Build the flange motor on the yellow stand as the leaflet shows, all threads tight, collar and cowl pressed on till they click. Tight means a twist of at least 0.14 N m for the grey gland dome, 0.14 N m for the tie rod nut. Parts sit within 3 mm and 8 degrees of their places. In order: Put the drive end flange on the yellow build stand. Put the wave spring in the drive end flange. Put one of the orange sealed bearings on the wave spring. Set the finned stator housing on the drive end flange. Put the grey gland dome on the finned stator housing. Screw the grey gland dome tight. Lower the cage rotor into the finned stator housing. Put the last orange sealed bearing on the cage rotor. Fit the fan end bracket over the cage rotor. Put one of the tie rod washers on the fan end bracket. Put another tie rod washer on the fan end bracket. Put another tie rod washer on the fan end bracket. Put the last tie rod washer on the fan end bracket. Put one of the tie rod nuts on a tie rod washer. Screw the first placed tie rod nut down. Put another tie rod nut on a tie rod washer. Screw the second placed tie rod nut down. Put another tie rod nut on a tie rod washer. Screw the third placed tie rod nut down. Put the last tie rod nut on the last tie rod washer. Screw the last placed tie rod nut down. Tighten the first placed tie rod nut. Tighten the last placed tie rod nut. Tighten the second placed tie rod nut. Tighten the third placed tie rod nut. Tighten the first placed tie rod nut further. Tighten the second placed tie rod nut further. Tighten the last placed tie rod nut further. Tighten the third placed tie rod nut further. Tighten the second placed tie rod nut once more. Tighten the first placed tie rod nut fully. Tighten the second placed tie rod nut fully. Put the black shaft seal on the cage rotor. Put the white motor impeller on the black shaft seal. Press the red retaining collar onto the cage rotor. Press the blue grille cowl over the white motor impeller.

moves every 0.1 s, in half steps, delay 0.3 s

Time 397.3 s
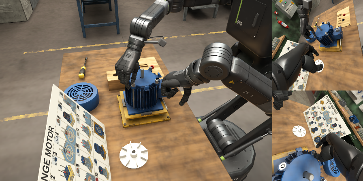C539 R493625411504600501448503415010t511528625i515563625m506544574r491540566l479539560e544568500 L532611377497600502572504431022t515479624i515428625m506456574r490460566l479461559e614601346

R518496547t503505499
R497496527t498501500
R482498513t497499500
R476500514i499496499
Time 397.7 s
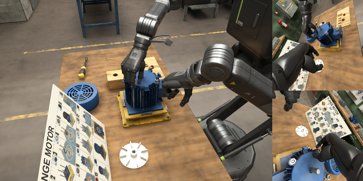C539 R499625414503600501448502414008t518531624i515565626m506544574r491540566l479539560e542567508 L532611376497600503572504431022t515479624i515428625m506456574r490460566l479461559e614601346

R478500522
R481498523i499495499
R475498493i500493499
R470496460i500493499
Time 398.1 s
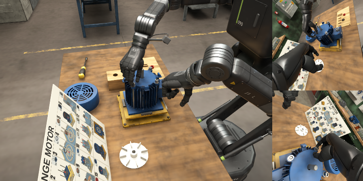C539 R496625416504600501449502414010t516530624i515568626m506544574r491540566l479539560e542568508 L532611376497600503572504431022t515479624i515428625m506456574r490460566l479461559e614601346

R488498459i500499500
R510498481i500501500
R520498495i500502500
R522498494
